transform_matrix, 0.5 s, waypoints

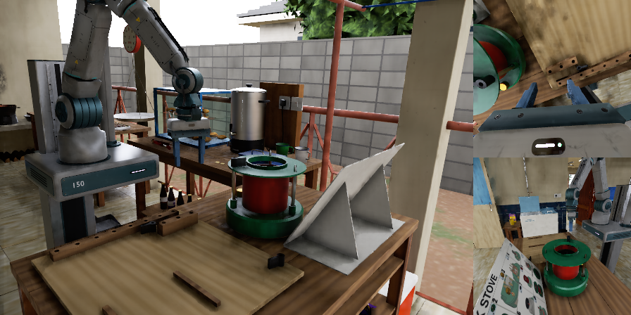R 423 155 1023, 1 0 -100, -33 -94 0, 60. Camera 1156 -418 1279, -67 70 -26, 72 69 2
matrix: 0.943 -0.334 0.007 0.423 -0.334 -0.943 0.002 0.155 0.006 -0.004 -1.000 1.023; gripper: 0.060

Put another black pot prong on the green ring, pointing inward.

matrix: 0.988 -0.154 0.005 0.364 -0.154 -0.988 -0.002 0.043 0.005 0.001 -1.000 0.876
